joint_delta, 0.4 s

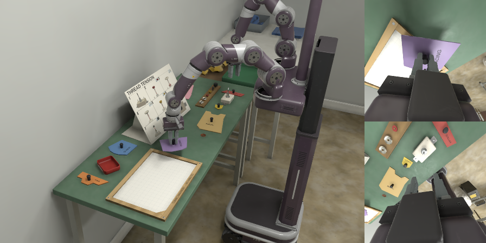R joints -1 11 28 124 3 17 33, 330 -179 193, 0 1 -100, -57 -82 -1, 42. L joints 36 48 27 72 0 34 -92, 434 457 93, -1 0 -100, -84 -54 1, 17. Torso joints 805. Base. Camera -173 1806 1122, 33 -78 -53, -92 -39 1

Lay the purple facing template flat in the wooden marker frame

R679634538399473427501500 L523611426368504592218483
